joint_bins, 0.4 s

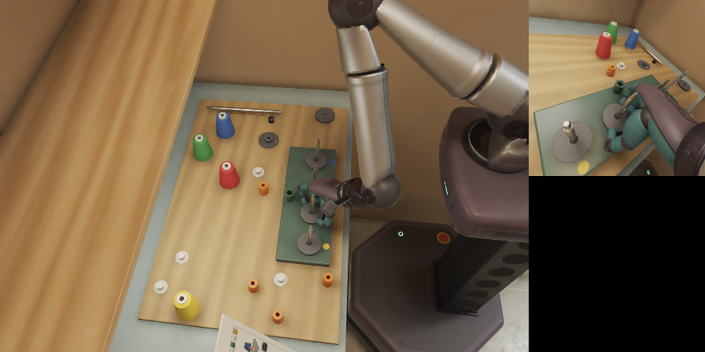R joints 15 66 39 132 48 -73 5, 419 74 829, 24 20 -95, 64 -77 0, 32, tips 18 14 108, 16 78 109, 6 45 63, -10 43 56, -22 42 51. Torso joints 744. Base. Camera 419 578 1758, 11 -54 -83, -99 -13 -5

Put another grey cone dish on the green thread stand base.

146 87 154 144 161 142 108 100 127 125 132 127 132 133 128 128 132 128 127 130 128 127 129 130 128 128 128
